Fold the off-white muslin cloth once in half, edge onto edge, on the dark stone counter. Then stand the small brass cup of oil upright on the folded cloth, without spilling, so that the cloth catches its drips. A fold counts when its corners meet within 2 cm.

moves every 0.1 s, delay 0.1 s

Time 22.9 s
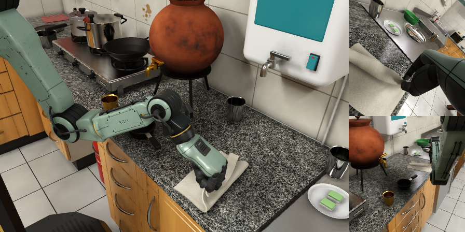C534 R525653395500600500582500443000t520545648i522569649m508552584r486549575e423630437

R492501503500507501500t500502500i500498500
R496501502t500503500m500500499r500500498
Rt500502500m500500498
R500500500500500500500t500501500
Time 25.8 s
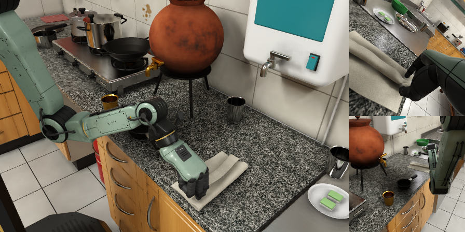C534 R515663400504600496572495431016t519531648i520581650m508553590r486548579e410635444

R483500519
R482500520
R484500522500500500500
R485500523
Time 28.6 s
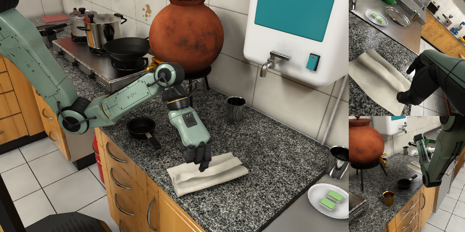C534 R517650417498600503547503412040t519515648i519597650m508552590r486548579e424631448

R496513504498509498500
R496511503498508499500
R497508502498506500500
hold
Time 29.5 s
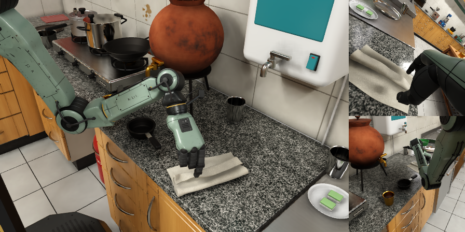C534 R516655418500600500536500407040t519515648i519597650m508552590r486548579e422632450

R500514499
R500513500
R499510503
R496506507
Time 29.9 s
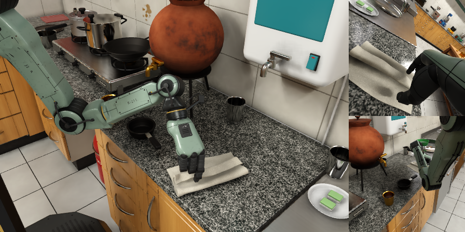C534 R516661418500600500536500407040t519515648i519597650m508552590r486548579e420632451

R494503512
R493501515
R492500518
R490499520
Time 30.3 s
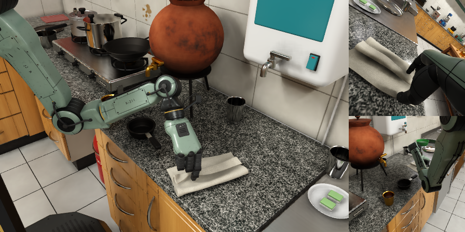C534 R513662425500600499536499407040t519515648i519597650m508552590r486548579e417634453

R489500522
R489500522
R490499522
R490499521
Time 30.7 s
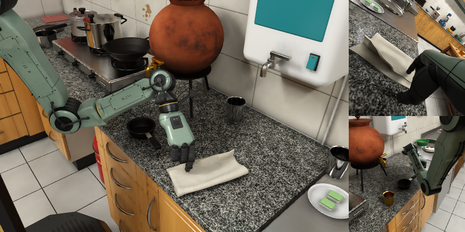C534 R509662434500600499536499407040t519515648i519597650m508552590r486548579e413635456

R492493517
R496482510
R501473500501499501500
R508471489502498501500
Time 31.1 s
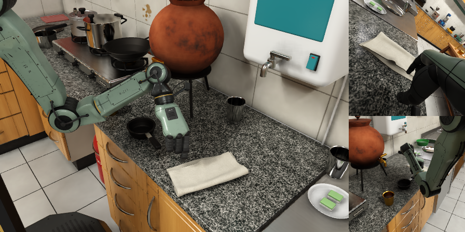C534 R506656440500600499536499407040t519515648i519597650m508552590r486548579e414635457

R514471480503496501500
R518470475504495502500
R518471474504495502500
R515476478502496501500
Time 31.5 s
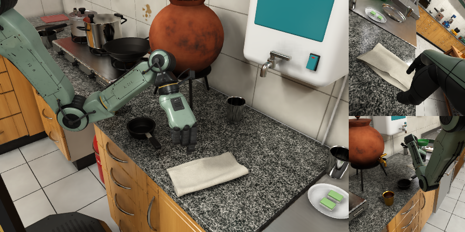C534 R513642430498600505543506410040t519515648i519597650m508552590r486548579e426630453

R510483485501497501500
R504492493
R501498499
hold
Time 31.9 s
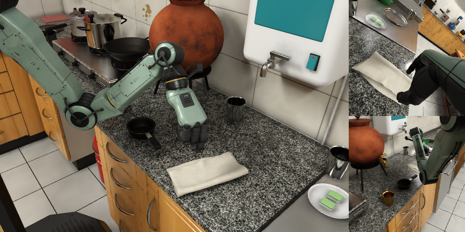C534 R516637425496600506545507411040t519515648i519597650m508552590r486548579e430628451

hold
Rt500499500i500501500
Rt500494501i501508501m499501511r500499505
Rt500484501i504518501m498509534r499501526
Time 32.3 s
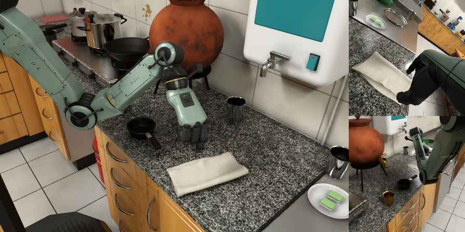C534 R516637426496600506545507411043t519513649i520600650m508552592r486548580e430628451

Rt500478500i506520501m498540554r497529557
Rt501482499i506518499m498563546r498561560
Rt501487498i504510498m499556524r498574536
Rr500545509
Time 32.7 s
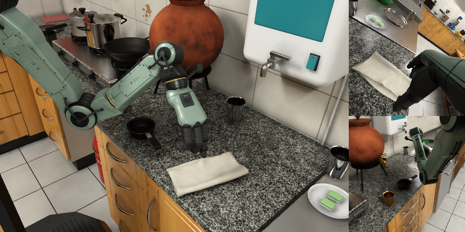C534 R516637426497600506545507411107t520490648i526623650m505610650r484602648e430628451

Rt500497499m500516499r500519498
Rr500509498
Rm500506500
hold
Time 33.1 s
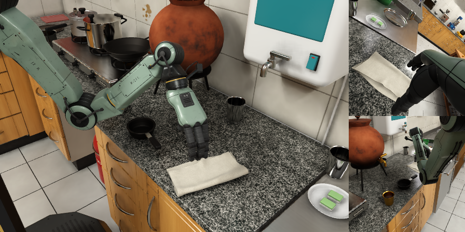C534 R516637426497600506545507411115t520487647i527625649m505625649r484625645e430628451

hold
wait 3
R499500501500494499500t500508501i500494501m500497500r500496500
R498500502500488499500t500510501i500490501m500493500r500492500
R496499502500486499500i500488501m500490500r500490500
